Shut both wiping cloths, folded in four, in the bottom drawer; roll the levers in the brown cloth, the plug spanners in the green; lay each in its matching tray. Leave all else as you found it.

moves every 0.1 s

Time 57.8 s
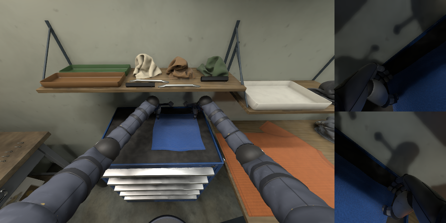C541 R543637399500600500500500600041t515519624i521575625m504575625r488576622l473578609e571598300 L478637399500600500500500400041t515481625i521425625m504425626r488424622l472422609e436595306 E500541

R500505500t500505500
Ri500495500m500495500r500495500l500494500 Lm500505500r500505500l500506500
Rt500504500i500496500m500495500r500495500l500495500 Lt500494499i500504500m500505500r500505500l500505500
R501506501t500504500i500496500m500495500r500495500l500495500 Lt500494499i500504500m500505500r500505500l500505500
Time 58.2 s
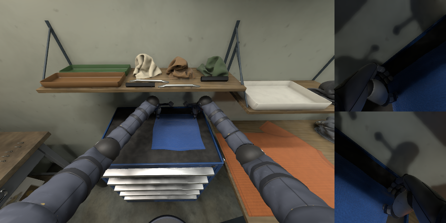C541 R542637399500600500500500600032t515522624i521570625m504569625r488570622l472571609e571598300 L478637399500600500500500400031t515477625i521430625m504431625r488431622l472430609e436595306 E500541

Rt500505500i500496500m500495500r500495500l500495500 Li500504500m500505500r500505500l500505500
Rt500505500i500496500m500495500r500495500l500495500 Lt500496500i500504500m500505500r500505500l500505500
R501505500t500505500i500496500m500495500r500495500l500495500 Lt500496500i500504500m500505500r500505500l500505500
Rt500506500i500496500m500495500r500495500l500495500 L499506500i500504500m500505500r500505500l500505500
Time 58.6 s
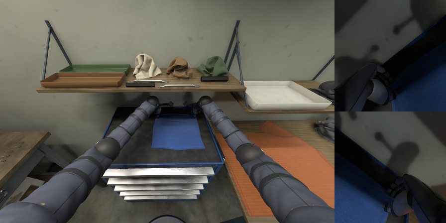C541 R542637399500600500500500600023t514526625i521565625m504563625r488563622l472564609e571598300 L478637399500600500500500400021t514472624i521435625m504438625r488437622l472436609e437595306 E500541

R501506501499501500500t501506500i500496500m500495500r500495500l500495500 Lt501496500i500504500m500505500r500505500l500505500
Rt501506500i500496500m500495500r500495500l500495500 Lt501495500i500504500m500505500r500505500l501505500
R501505501499500500500t500506499i500496500m500495500r500494500l500495500 Li500504500m500505500r500505500l501505500
Rt500507499i500496500m500495500r500494500l500495500 Lt500495500i500504500m500505500r500505500l500505500
